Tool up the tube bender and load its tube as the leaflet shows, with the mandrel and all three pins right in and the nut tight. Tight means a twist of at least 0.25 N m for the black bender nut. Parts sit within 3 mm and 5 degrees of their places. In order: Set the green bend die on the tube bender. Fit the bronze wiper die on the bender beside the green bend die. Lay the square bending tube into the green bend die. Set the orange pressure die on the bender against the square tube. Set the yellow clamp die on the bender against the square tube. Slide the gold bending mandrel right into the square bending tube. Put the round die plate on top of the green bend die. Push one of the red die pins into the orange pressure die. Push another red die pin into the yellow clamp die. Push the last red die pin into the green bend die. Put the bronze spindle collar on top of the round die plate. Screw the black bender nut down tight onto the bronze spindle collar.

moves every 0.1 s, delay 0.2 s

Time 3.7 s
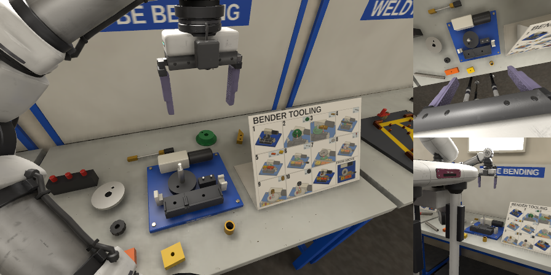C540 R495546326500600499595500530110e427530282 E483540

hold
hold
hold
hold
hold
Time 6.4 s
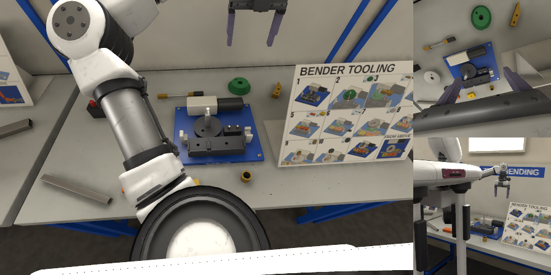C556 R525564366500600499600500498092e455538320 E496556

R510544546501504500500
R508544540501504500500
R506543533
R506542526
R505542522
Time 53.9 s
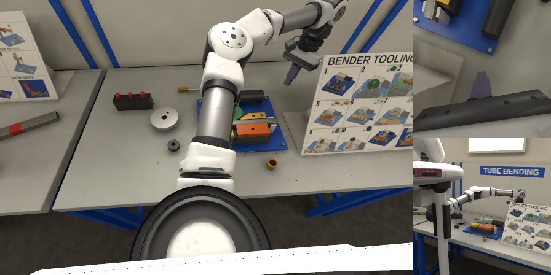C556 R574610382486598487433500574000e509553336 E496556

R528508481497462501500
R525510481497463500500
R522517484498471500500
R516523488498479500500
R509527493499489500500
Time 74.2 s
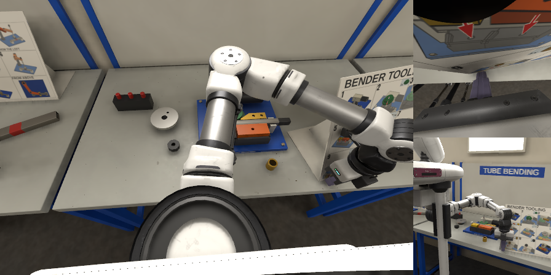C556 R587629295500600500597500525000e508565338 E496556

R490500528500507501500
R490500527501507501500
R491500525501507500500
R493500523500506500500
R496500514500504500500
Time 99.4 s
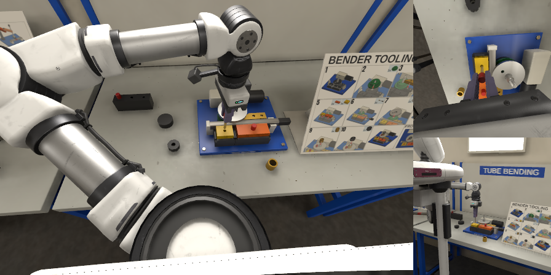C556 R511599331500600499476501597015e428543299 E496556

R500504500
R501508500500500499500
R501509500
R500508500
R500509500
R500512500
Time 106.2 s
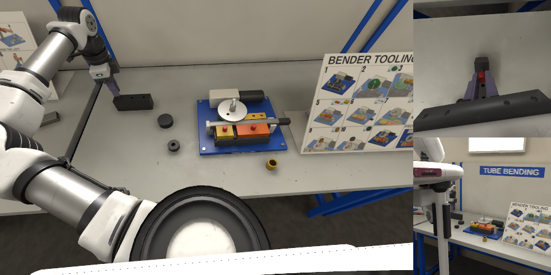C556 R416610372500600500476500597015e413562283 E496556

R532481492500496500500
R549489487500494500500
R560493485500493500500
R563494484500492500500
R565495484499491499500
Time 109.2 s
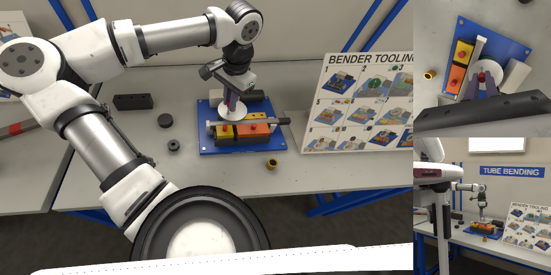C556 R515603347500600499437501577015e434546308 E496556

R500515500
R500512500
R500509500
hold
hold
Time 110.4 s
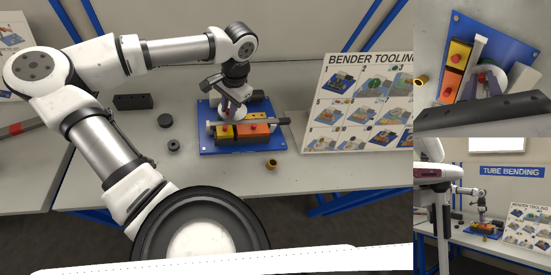C556 R515612347500600499437500578025e433549309 E496556

R500488499
R503475497
R512466486
R523467473500500500524e511488505
R533479462e515493512
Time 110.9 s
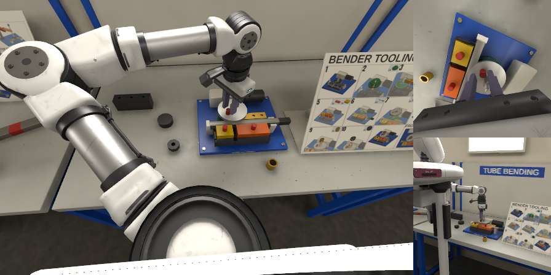C556 R516605346500600499437501577026e434547308 E496556

R539493455e521505522
R541502452e526504525
R540507453e531497523
R537514457500500500500e533500524
R533522462e535512527
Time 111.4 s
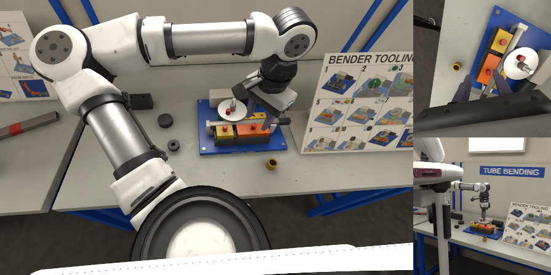C556 R534598324500600500437500577050e443545316 E496556

R525531472e530515523
R517535480e522512516
R510534488
R505528495
R502516499
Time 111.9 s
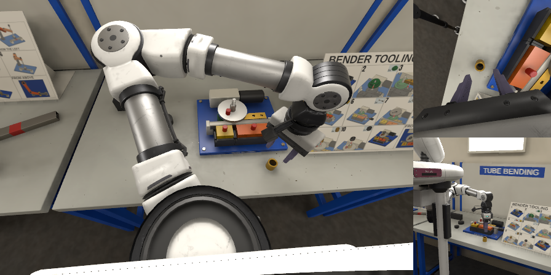C556 R547612308499600500437500577050e459548327 E496556

R500505500
R500500500
R500500500
R500502500
R499510500501500499500
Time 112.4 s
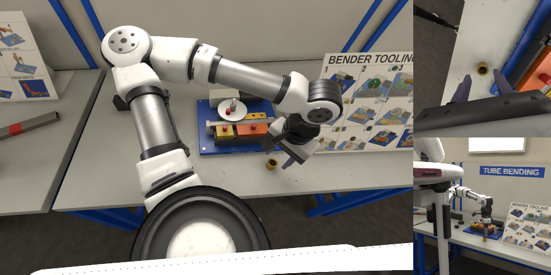C556 R548618307499600499437500577050e461551329 E496556

R498519501
R498523501
R499522500
R500513500
R500504500
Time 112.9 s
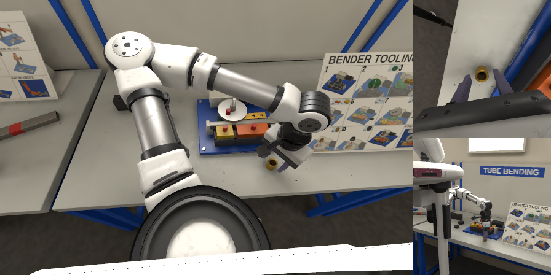C556 R548626308500600500437500578050e461554330 E496556

R500500500
R500500500500500500466
hold
hold
hold
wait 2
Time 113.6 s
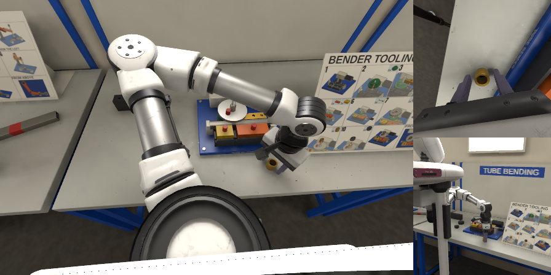C556 R548628308500600500437500577045e461555330 E496556

hold
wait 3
R500490500
R499479502
R494468509500498500500
R488462517500495500500
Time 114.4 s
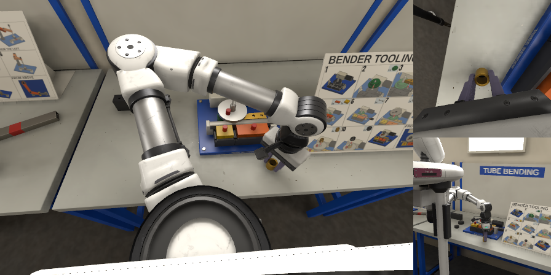C556 R548627307500600500437500578029e461554330 E496556

R481463528500487500500
R475467537499481500500e471493480
R472471542499479501500
R471473544500479501500
R470474545500479500500
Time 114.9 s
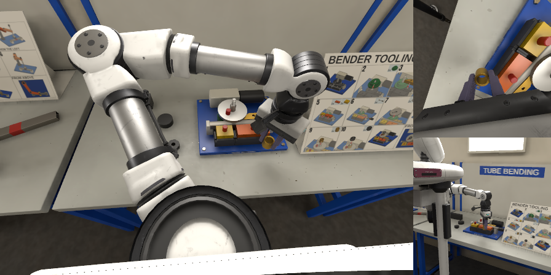C556 R540609319501600500425501566029e450548322 E496556

R470474545500480500500
R471476543500480500500
R474480539501481501500
R481493530501486500500
R488505519500492500500
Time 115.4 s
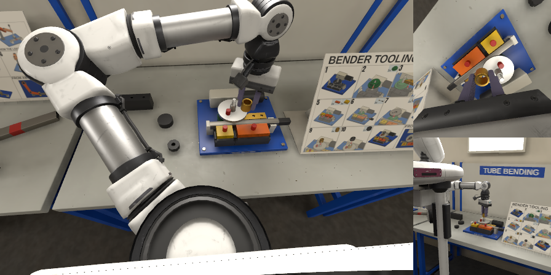C556 R525595342501600499406501533029e440544313 E496556

R494508509
hold
hold
hold
R501505500
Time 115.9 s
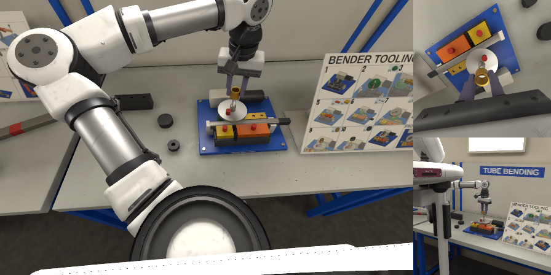C556 R519595352501600499402501519029e438544311 E496556

R501511500
R500517501
R500519500
R500516500
R500513500
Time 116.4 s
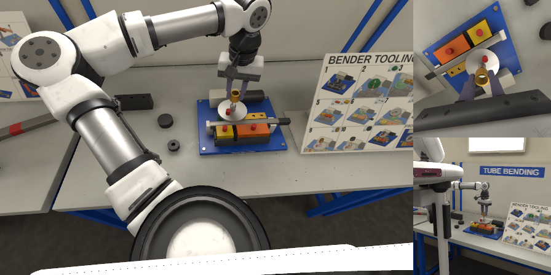C556 R519599352501600499402501519029e438546312 E496556

R500512500
R500512500501500501500
R500512500
R500511500500500500500
R500507500
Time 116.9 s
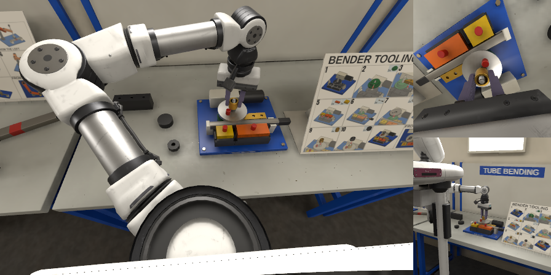C556 R519607352500600500402500519029e438549313 E496556

hold
hold
R500501500500500500513
hold
hold
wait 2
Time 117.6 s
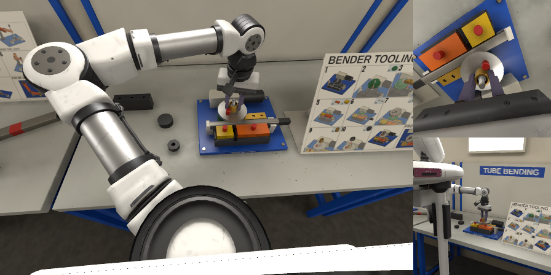C556 R519610352500600500402500519029e437550313 E496556

hold
R500493500
R500481500e500495498
R493469496e496490492
R482462490e488485481
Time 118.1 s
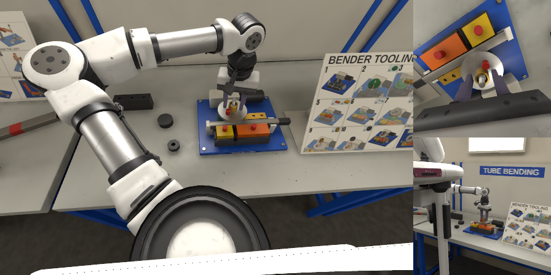C556 R519608352500600500402500519042e437550313 E496556

R468471482500500500518e476491470
R455492476e466504461
R449511473e461514455
R449521473e463520453
R450525473
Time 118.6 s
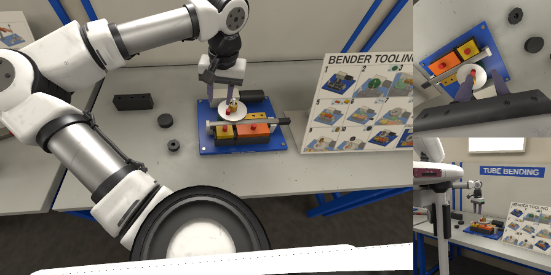C556 R504596343500600500402500519042e428546301 E496556

R450527473
R452527473
R454527475500500501500
R463527480
R477526487
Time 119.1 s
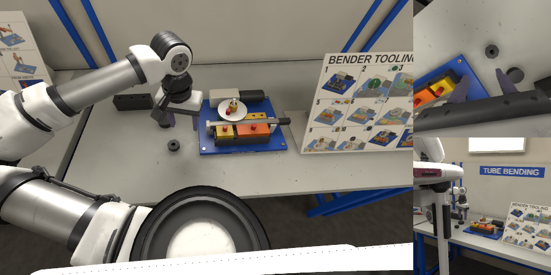C556 R478610329501600501402501519060e411558273 E496556

R490520494
hold
hold
R500500500
hold
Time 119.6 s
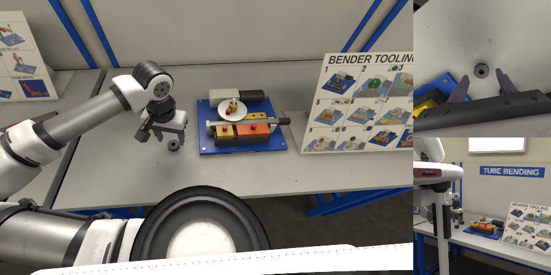C556 R470619324500600501402500519060e407566260 E496556

R500505501
R501514501
R502520501499500501500
R501522500
R500517500
hold
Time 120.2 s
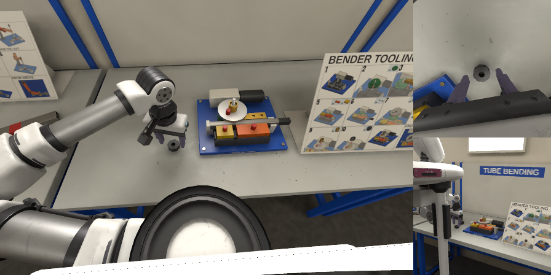C556 R470624325500600500402500519060e407567261 E496556

R500501500
hold
R500500500500500500466
hold
hold
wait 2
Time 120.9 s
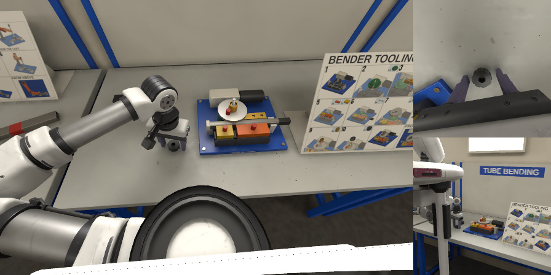C556 R470629325499600500402499519060e406569261 E496556

hold
hold
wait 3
R501489500
R502477501500499500500
R509467506500494500500
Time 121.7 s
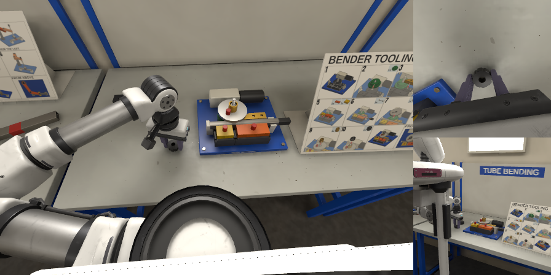C556 R470629325499600500402499519039e406569261 E496556

R519463511500487499500
R531465517500474499500
R540469522500463500500
R547472526500457500500e526463551
R551473527501455500500e531467551
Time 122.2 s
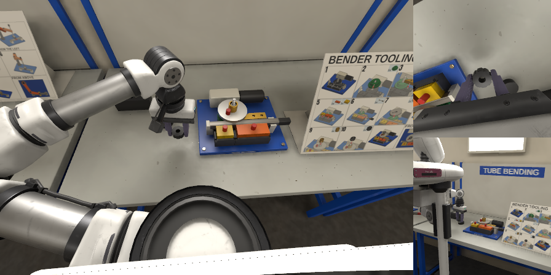C556 R478613329500600500400500499039e410558270 E496556

R552473528501455499500e533479551
R551473528501455499500e535490551
R549475527500456499500e537492547
R546479524500459500500e537497543
R534493518500470500500e527502531
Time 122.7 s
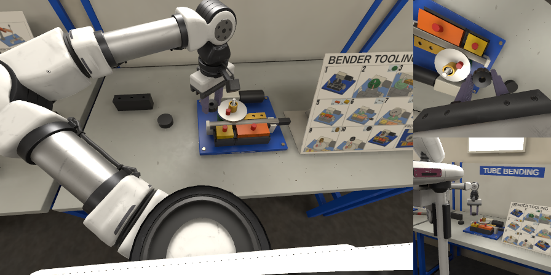C556 R503598343500600499432499427039e426544298 E496556

R521506511501482500500
R509508505501492499500
hold
hold
R500500500500500500500
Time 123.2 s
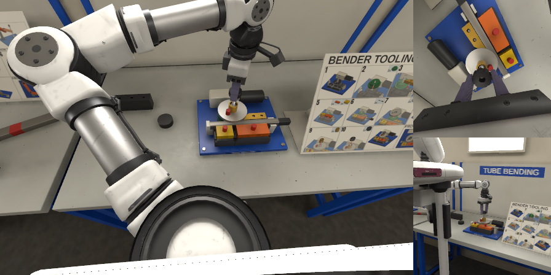C556 R519595351500600499472499404039e439544312 E496556

hold
R499503500
R498507500
R499508500
R500507500
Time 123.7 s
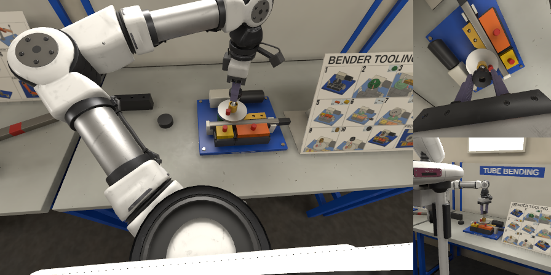C556 R519596352500600499473499404039e438544312 E496556

R500506500
R500506500
R500508501
R500508500
R499505500
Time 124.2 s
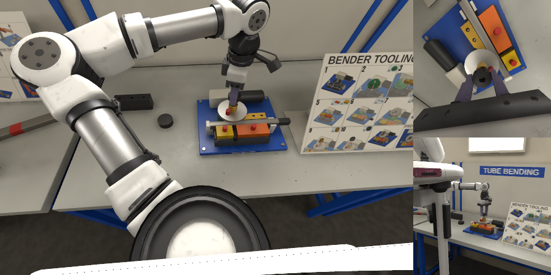C556 R519600351501600499473499404039e438546312 E496556

hold
hold
R499501500500514501500
R500501500500530501500
R499501500500545501500e499519507
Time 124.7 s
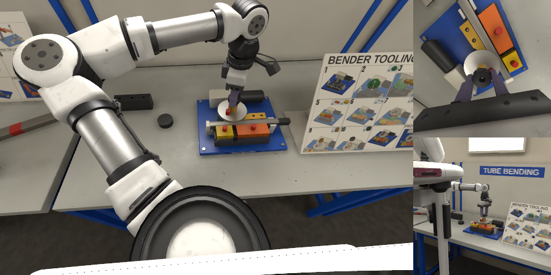C556 R519602351500600499471499404039e438546312 E496556

R499502500500555501500
R499502500500560501500
R499502500500562501500
R498502500500562501500e501506502
R498502500500561501500e500501500
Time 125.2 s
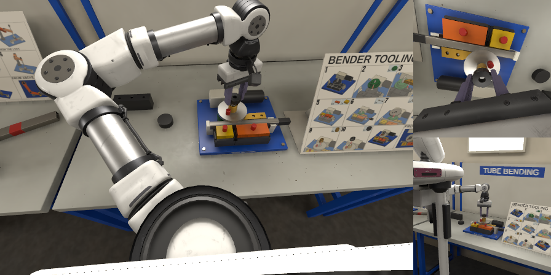C556 R519602352500600500407500464039e437554315 E496556

R498502500500561502500
R498502500500562502500e500497499
R498501500500562502500
R497501500500561501500e499504500
R497501501500561501500e500498499
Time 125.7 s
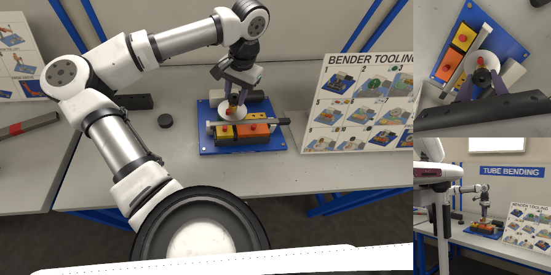C556 R519602352500600501427500568039e437557316 E496556

R497501501501561501500
R498501501501561501500e498502499
R498501501501561501500e500498499
R498501502501561501500
R498501502501562501500e500501500
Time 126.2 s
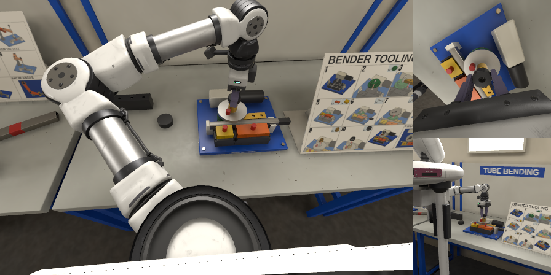C556 R519602351502600500529499596039e437558316 E496556

R498501502501562501500e501498500
R498501502501561501500
R498501502501561501500e500497499
R499501502501561501500
R499501502501560501500e500506502
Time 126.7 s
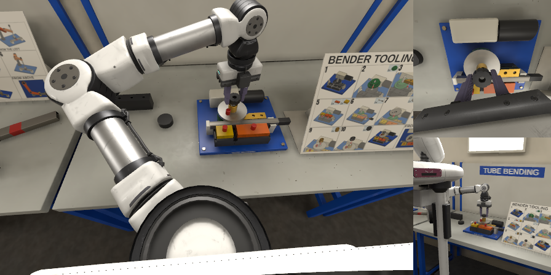C556 R519602352501600499599499516039e437559316 E496556

R499501502500558501500
R499501501500549501500
R499501501500536501500
R499501501501520500500
hold
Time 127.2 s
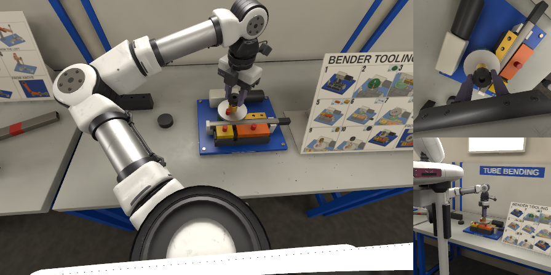C556 R519602351501600499568498427039e438562318 E496556

hold
R499501501500501501500
hold
hold
R499502501500500500511
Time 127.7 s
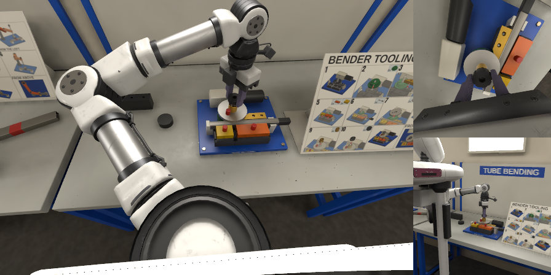C556 R519602352501600499559499419039e438563318 E496556

hold
hold
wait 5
R500500500500498500500
R500499500500486500500
R500499500501472500500
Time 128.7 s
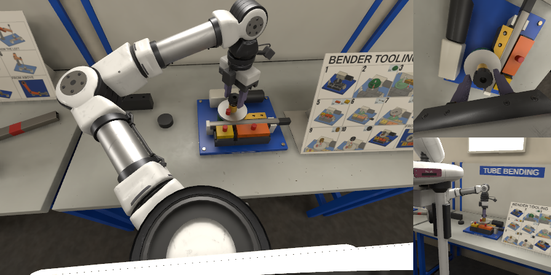C556 R519602352501600499559498419050e438564318 E496556

R501499500501458500500e498471491
R501500500500448500500e499464489
R500500500500443500500
R500500500500442499500e499489495
R500500501500442499500
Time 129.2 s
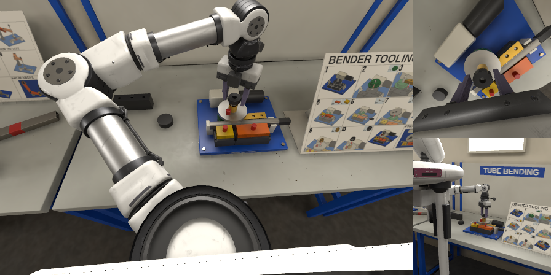C556 R519602352500600500594500465050e437554315 E496556

R500500500501442499500
R500499500501442500500
R499499500500442500500e501489496
R499500501500442499500e498505501
R500501500500442499500
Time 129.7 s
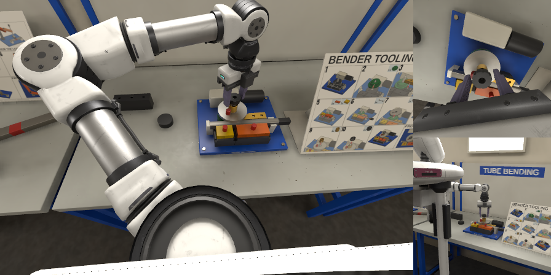C556 R519602352500600501576499565050e438546312 E496556

R500500500500442499500e500502501
R500499500501442500500e501500501
R500500500500442500500e501500501
R499500500500442500500e500500500
R499500500500442500500e500502501
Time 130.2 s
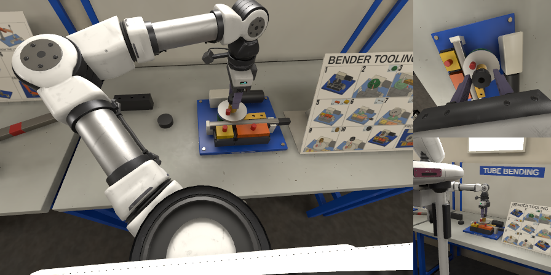C556 R519602352500600501481499598050e438546312 E496556

R500500500501442500500e500502501
R501500500501441500500e500497499
R500500499500441499500e500502501
R500500500500442499500
R500501500500442499500e500503501
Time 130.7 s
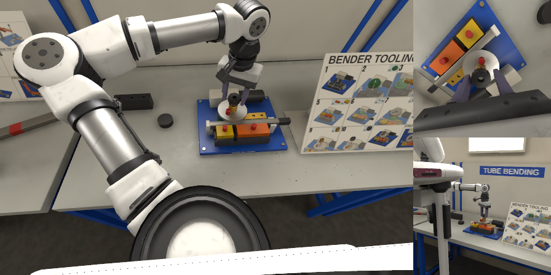C556 R519602352499600500405499530050e438546312 E496556

R500500500500443500500e500501500
R500500500500445500500e500496498
R500500500500455500500e499501500
R500500499500467500476e498506502
R500500500500482500500
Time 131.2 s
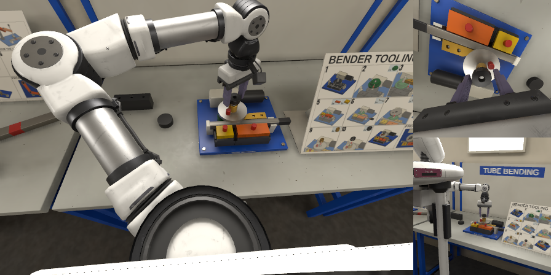C556 R519602352499600499426499432050e438545312 E496556

R500500500
R500500500500499500500
hold
R500500500
R500500500500502500500
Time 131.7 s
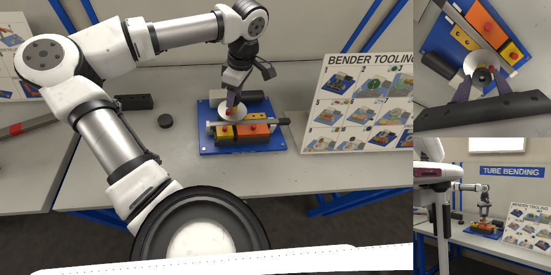C556 R518602352500600499451499413041e438546312 E496556

R500500500500514500500
R500500500500529500500
R500500500500543500500
R500500500500553500500
R499500500500557501500e500520507
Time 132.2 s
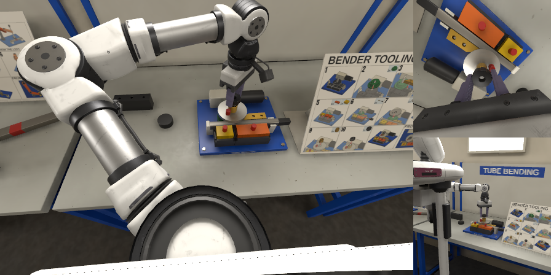C556 R519602352500600499434499425039e438548313 E496556

R499500499500559501500
R499500499500559501500
R498500499500559501500e500501500
R498500499500559501500
R497500500500559502500e498501499
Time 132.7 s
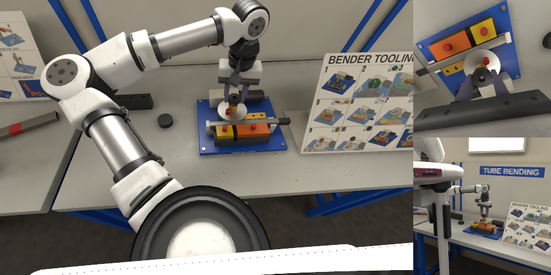C556 R519602352500600500402500518039e437557316 E496556

R497500500500559502500e499496498
R497500500500558502500
R496500500500558502500e499506501
R496500501501559501500e498496497
R496500501501559501500e499497498
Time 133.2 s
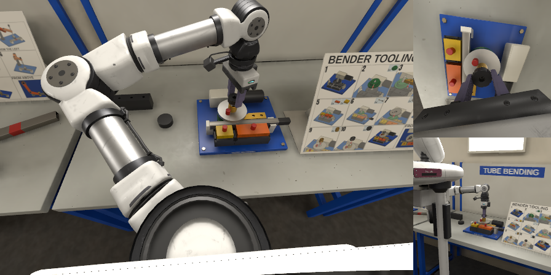C556 R519602352501600500469500595039e437558316 E496556

R496500502501558501500e500502500
R496500502501558501500e499497498
R497500502501558501500e499499499
R497500503501559501500e499502500
R497500503501559501500e499498499
